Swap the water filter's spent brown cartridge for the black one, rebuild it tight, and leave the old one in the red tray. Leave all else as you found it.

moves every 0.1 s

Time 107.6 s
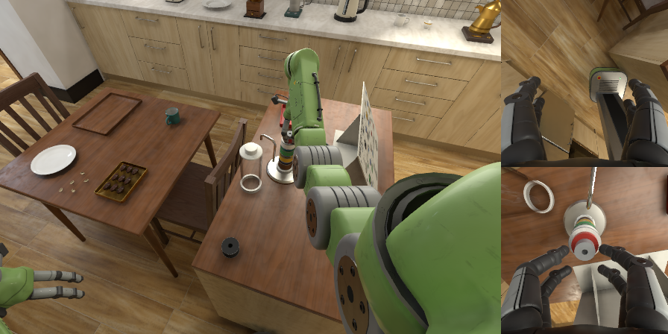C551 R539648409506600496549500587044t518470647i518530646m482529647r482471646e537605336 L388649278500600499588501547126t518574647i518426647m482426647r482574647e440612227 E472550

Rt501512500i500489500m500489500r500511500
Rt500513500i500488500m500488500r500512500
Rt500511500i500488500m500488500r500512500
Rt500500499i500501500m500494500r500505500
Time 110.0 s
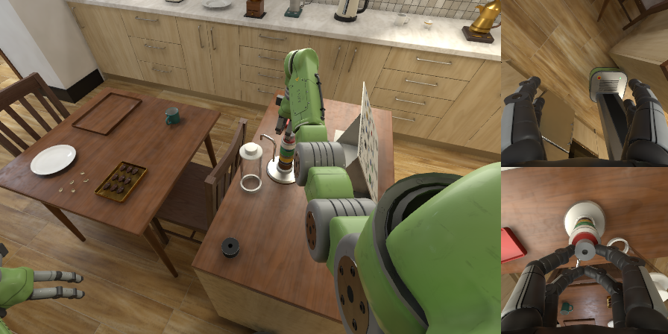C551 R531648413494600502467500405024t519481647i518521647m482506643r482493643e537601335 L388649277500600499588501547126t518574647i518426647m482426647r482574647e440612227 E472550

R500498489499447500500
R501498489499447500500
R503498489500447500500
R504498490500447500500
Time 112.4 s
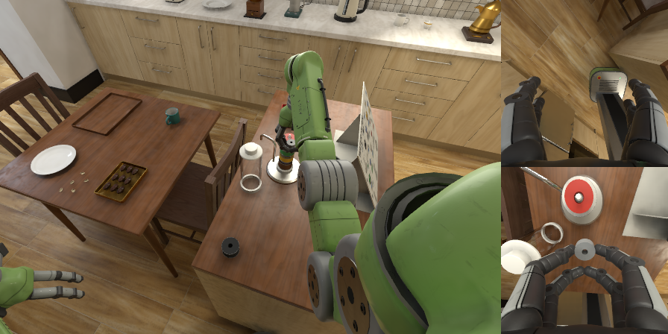C551 R532643388499600495598500480024t519481647i518521647m482506643r482493643e536596318 L388649278500600499588501547126t518574647i518426647m482426647r482574647e440612227 E472550

R488530455498504500500i501484495
R487535457498504500500e497526461
R487538460499504500500i501484495
R487538464499504500500i501484495
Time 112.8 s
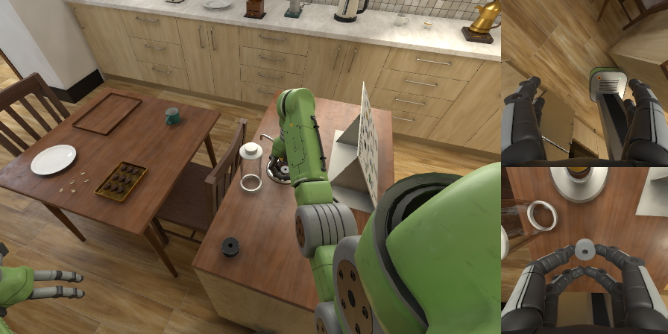C550 R527657371499600494597500475024t519481647i518521647m482506643r482493643e535608301 L388649278500600499588501547126t518574647i518426647m482426647r482574647e440612227 E472550

R486541467499504500500i501483495
R486543470499504500500i501483494
R485546475499504501500i501483494
R485547482499503501500i501483494
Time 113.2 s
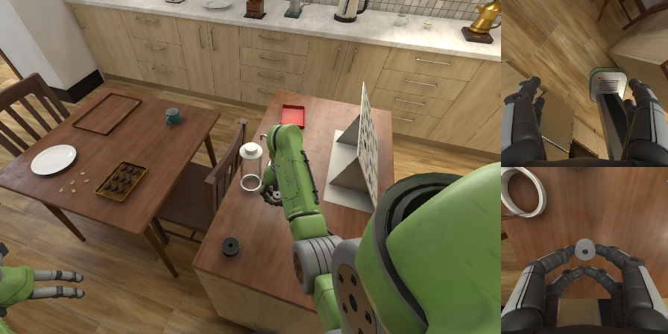C550 R520676360498600493595500470024t519481647i518521647m482506643r482493643e535620289 L388649278500600499588501547126t518574647i518426647m482426647r482574647e440612228 E472550

R488543489500502500500i501483494
R492537494i501483494
R496526498501501501500i501483494
R499518499i501483494
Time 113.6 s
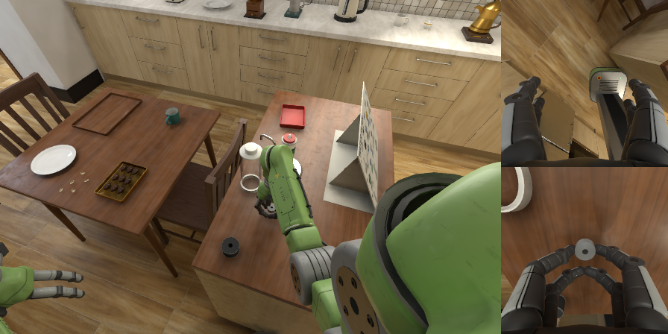C550 R517690358498600493595500468024t519481647i518521647m482506643r482493643e534627286 L388649278500600499588501547126t518574647i518426647m482426647r482574647e440612227 E472550

R501512499i501483494
R501509499500500500500i501483494
R501507500i502483494
R501507499i502483494
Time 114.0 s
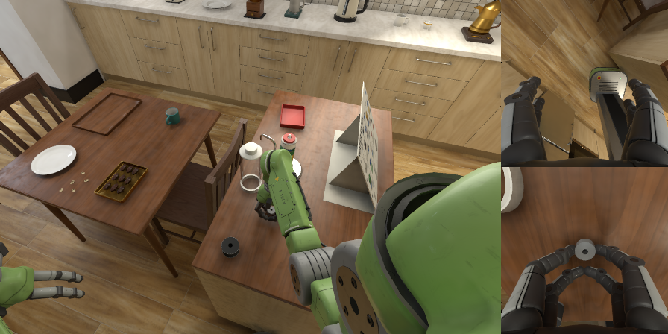C550 R517695358498600493595499468024t519481647i518521647m482506643r482493643e534629287 L388649278500600499588501547126t518574647i518426647m482426647r482574647e440613228 E472550

R501504499501500500500i502483494
Ri502483494
Ri502483494
Ri502483494
Rt500509497i501487496m500498499r500502499
Rt500503499i500496499m500499500r500501500
Rt500499500i500501500m500501500r500499500
Rt500499500i500501500r500499500
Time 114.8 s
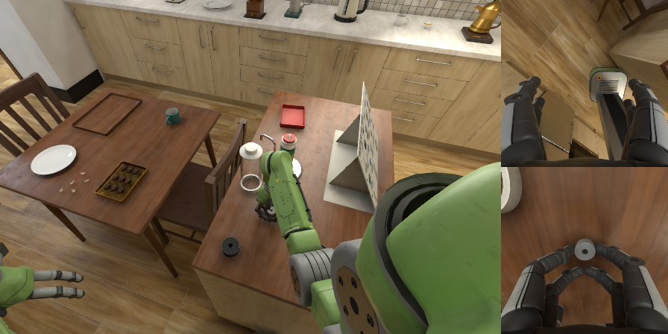C550 R518695358498600494595500468026t519480647i518522647m482507643r482492644e534629286 L388649278500600499588501547126t518574647i518426647m482426647r482574647e440613228 E472550

Rt500498500i500502500m500502500r500498500
Rt500498500i500503500m500503500r500497500
Rt500494500i500506500m500509501r500492501
Rt500488499i500512500m500518502r500483502
Rt500486499i500515499m500519502r500482502
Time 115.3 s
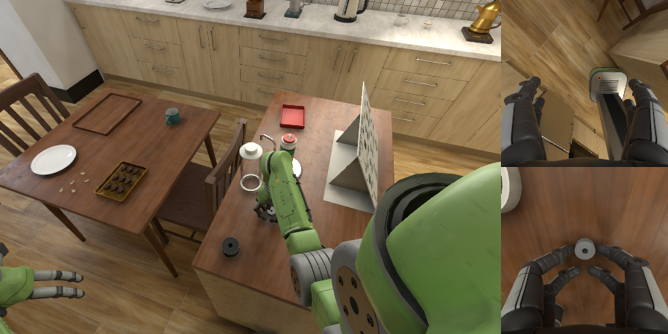C550 R518695358498600494595500468037t519474647i518527647m482515644r482484645e534629286 L388649278500600499588501547126t518574647i518426647m482426647r482574647e440613228 E472550

Ri500514499m500515502r500486502
Rt500499500
Rt500503501i500505500m500504501
Rt500504500i500497500r500498500
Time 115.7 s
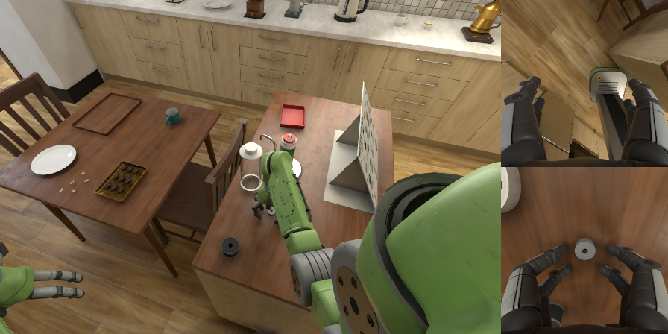C550 R518695358498600494595500468058t519466647i518540646m482530646r482470647e534629286 L388649278500600499588501547126t518574647i518426647m482426647r482574647e440612228 E472550

Rt500502500i500498501
Ri500495501
Rt500501500i500495500
Ri500495500
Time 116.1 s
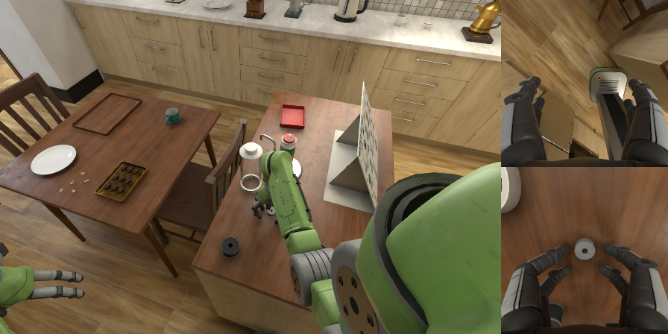C550 R518695358498600494595500468051t519469647i518536646m482530647r482469647e534629286 L388649278500600499588501547126t518574647i518426647m482426647r482574647e440612228 E472550

Ri500495500
Ri500496500
Ri500496500
Ri500496500
hold
R500501500i500497500
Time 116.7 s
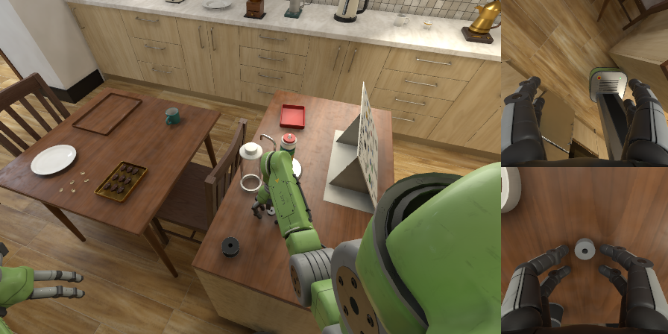C550 R518695358498600494595500468045t519469647i518531646m482530647r482469647e534629286 L388649278500600499588501547126t518574647i518426647m482426647r482574647e440612228 E472550

hold
hold
hold
R501492499t500494500i500505500m500506500r500494500
R500482499i500507500m500507500
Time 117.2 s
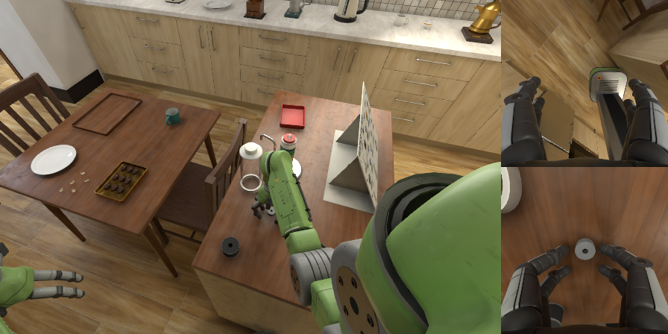C550 R518694358498600493595499468046t519468647i518530646m482531647r482468647e534629286 L388649278500600499588501547126t518574647i518426647m482426647r482574647e440613228 E472550

R500473501
R501468502
R506462505500501500500m500501500
R511458508500503500500
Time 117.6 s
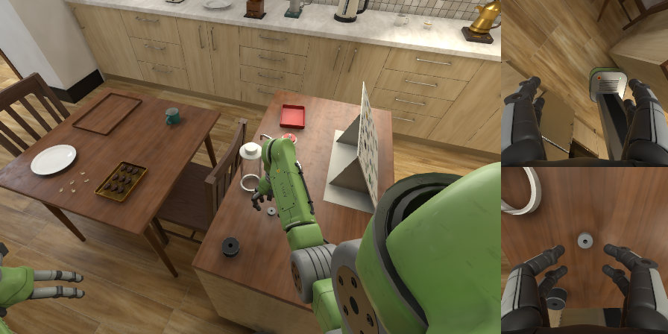C550 R518681359498600494595500467057t519463647i518537646m482537646r482464647e534624287 L388649278500600499588501547126t518574647i518426647m482426647r482574647e440612228 E472550

R517457513500505499500
R519458517501506499500
R519457523501507499500
R518457527501508499500
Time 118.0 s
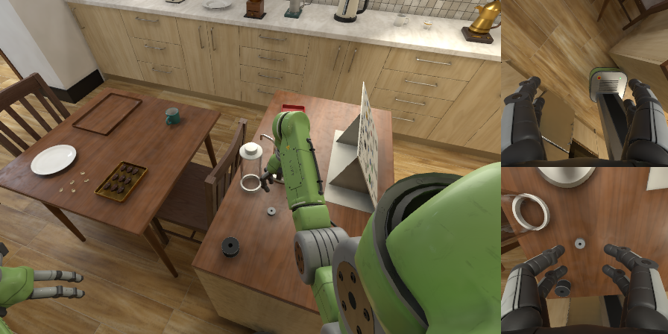C550 R526663367498600496591500459058t519463647i518537646m482537646r482463647e535616294 L388649278500600499588501547126t518574647i518426647m482426647r482574647e440612228 E472550

R516459531501508499500
R514463534501508499500
R512468537502508499500
R511473540502509499500
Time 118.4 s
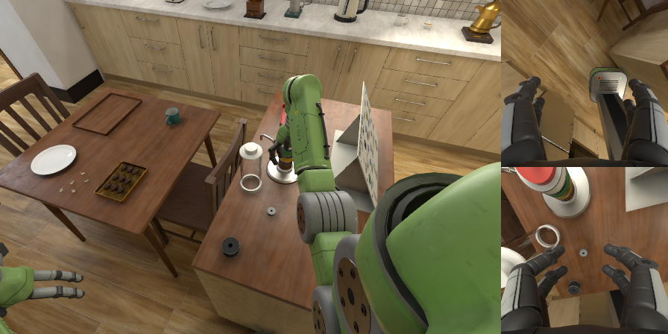C550 R532648381499600497586499449058t519463647i518537646m482537646r482463647e536604308 L388649278500600499588501547126t518574647i518426647m482426647r482574647e440612227 E472550

R508479545502508499500
R506484549502507499500
R504490547502506499500
R503494543502505499500
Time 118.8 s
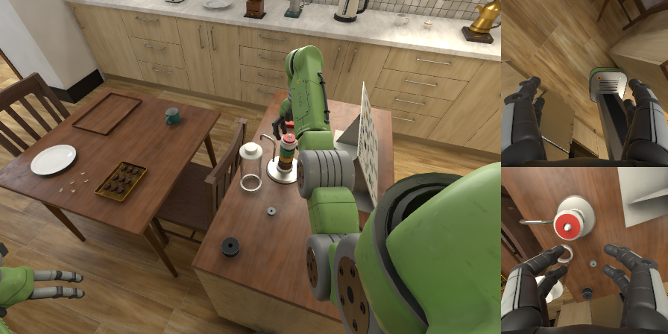C551 R534641401500600498580498440058t519463647i518537646m482537646r482463647e537595327 L388649278500600499588501547126t518574647i518426647m482426647r482574647e440613227 E472550

R503498532503503500500
R503499520503502500500
R502500509
hold
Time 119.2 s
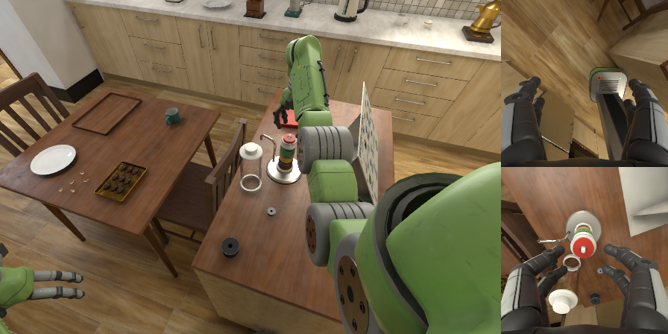C551 R536641411500600499578499437058t519463647i518537646m482537646r482463647e537590335 L388649277500600499588501547126t518574647i518426647m482426647r482574647e440612227 E472550

hold
hold
hold
hold
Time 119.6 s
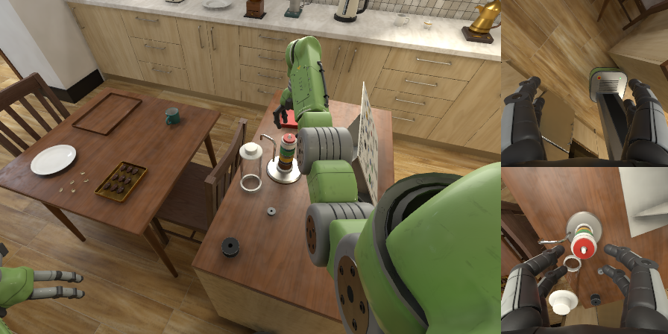C551 R535641412500600500578500437058t519463647i518537646m482537646r482463647e537591335 L388649278500600499588501547126t518574647i518426647m482426647r482574647e440612227 E472550

hold
R499499498
hold
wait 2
R499510498
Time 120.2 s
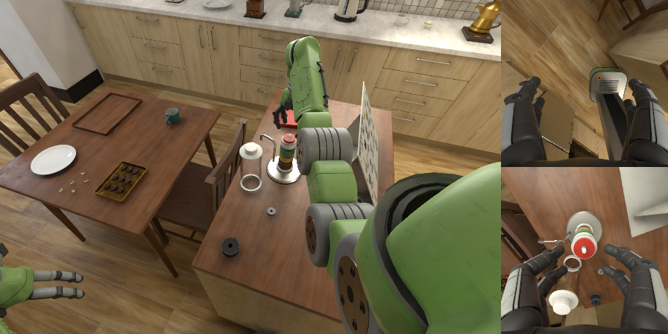C551 R535641412500600500578500437058t519463647i518537646m482537646r482463647e537591335 L388649278500600499588501547126t518574647i518426647m482426647r482574647e440612227 E472550

R498521499
R499531498
R500534499
R500534498
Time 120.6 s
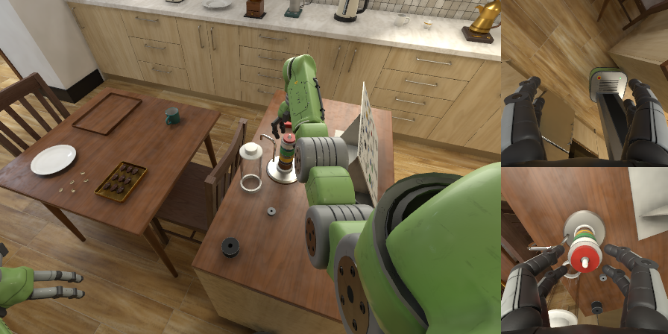C551 R535655411501600499578499437058t519463647i518537646m482537646r482463647e537597334 L388649278500600499588501547126t518574647i518426647m482426647r482574647e440612227 E472550

R500530498
R500522498
R501516498
R501511498
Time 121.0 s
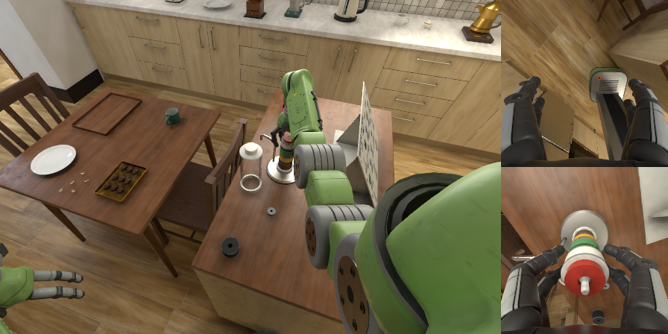C551 R535664411501600500578499437058t519463647i518537646m482537646r482463647e537601334 L388649278500600499588501547126t518574647i518426647m482426647r482574647e440612227 E472550

R501510498
R500505498
hold
hold
hold
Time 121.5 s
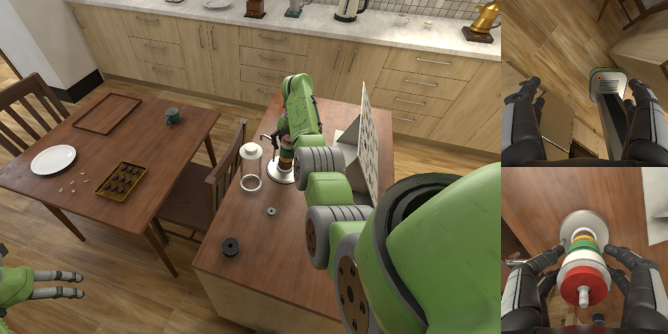C551 R535666411500600500578500437058t519463647i518537646m482537646r482463647e537603334 L388649278500600499588501547126t518574647i518426647m482426647r482574647e440612227 E472550

hold
R500498498
hold
R501498498
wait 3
R499499499t500505500i500495500m500495500r500505500
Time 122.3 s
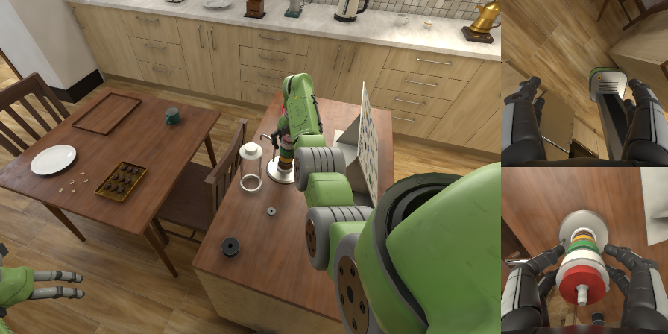C551 R535666411500600500578500437058t519463647i518537646m482537646r482463647e537603333 L388649278500600499588501547126t518574647i518426647m482426647r482574647e440612227 E472550

R499500500
Rt500505500i500495500m500495500r500505500
R500499499t500505500i500495500m500495500r500505500
Rt500505500i500495500m500495500r500505500
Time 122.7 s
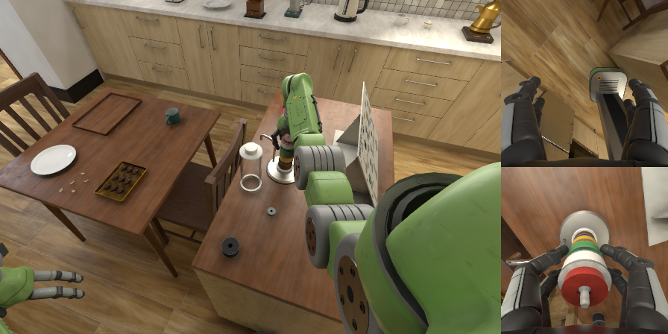C551 R535666412500600500578500437045t519470647i518531646m482531647r482470647e537603334 L388649278500600499588501547126t518574647i518426647m482426647r482574647e440612227 E472550

Rt500505500i500495500m500495500r500505500
Rt499500500i500500501m500495500r500505500
Rt500504499i500495499m500495499r500505499
Rt500509498i500487497m500487497r500512497
Rt500515496i500479494m500480494r500520494
Ri500480494m500480494r500520494
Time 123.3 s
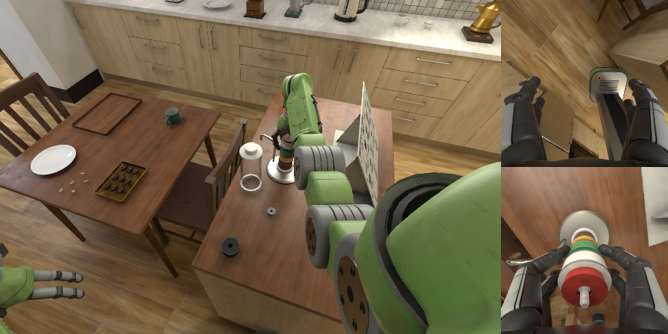C551 R535666412500600500578500437040t519472647i518528646m482528647r482473646e537603334 L388649278500600499588501547126t518574647i518426647m482426647r482574647e440612227 E472550

hold
R500497498t500514496
R500488498
R499477498
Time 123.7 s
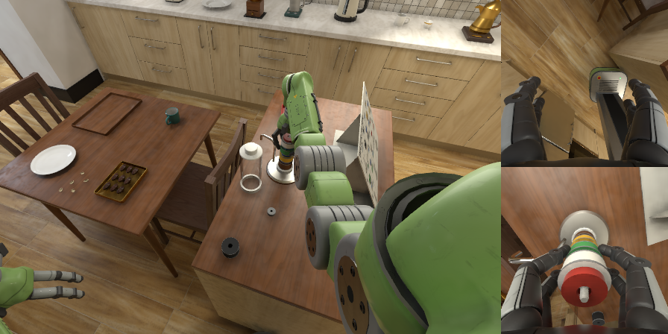C551 R535664411500600500578500437039t519473647i518528646m482527646r482473646e537602333 L388649278500600499588501547126t518574647i518426647m482426647r482574647e440612227 E472550

R499467498
R500462497
R500461498
R500463498
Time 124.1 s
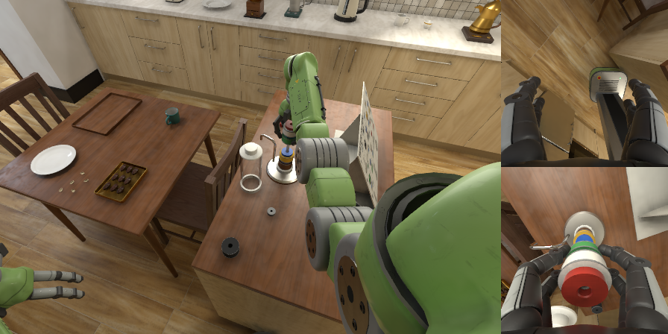C551 R535649411500600500578500437039t519473647i518528646m482527646r482473646e537597334 L388649278500600499588501547126t518574647i518426647m482426647r482574647e440612227 E472550

R499466497
R497468494
R493474485
R490480474
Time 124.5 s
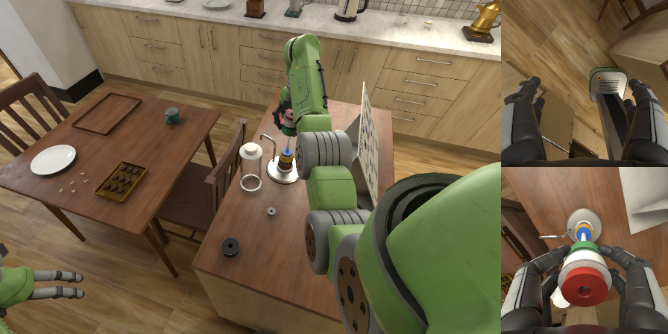C551 R533637407500600501578500437039t519473647i518528646m482527646r482473646e536591332 L388649277500600499588501547126t518574647i518426647m482426647r482574647e440612227 E472550

R486488461
R483495453
R483503449
R484508451
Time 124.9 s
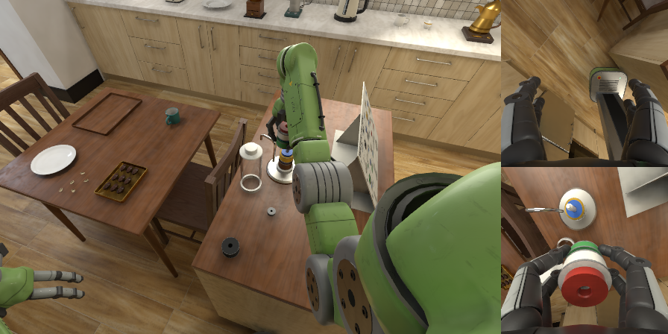C551 R527636389500600502578501437039t519473647i518528646m482527646r482473646e534597317 L388649278500600499588501547126t518574647i518426647m482426647r482574647e440612227 E472550

R484514452498502500500
R484519454498504500500e496511459 Le499501501
R481523457498506500500
R479525461498508500500
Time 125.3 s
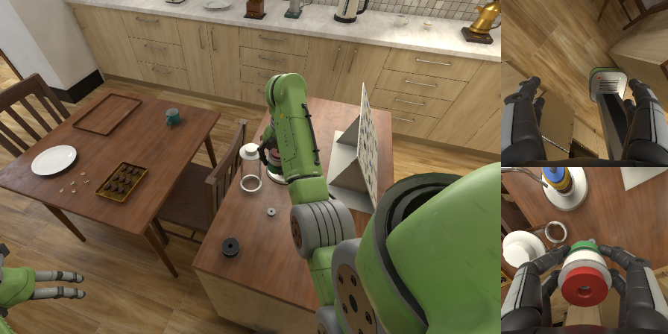C550 R520645371500600501573500432039t519473647i518528646m482527646r482473646e533604300 L388650278500600499588501547126t518574647i518426647m482426647r482574647e440613227 E472550

R477530466499510500500
R475534471499512500500
R475539476499513500500
R475540481499512501500
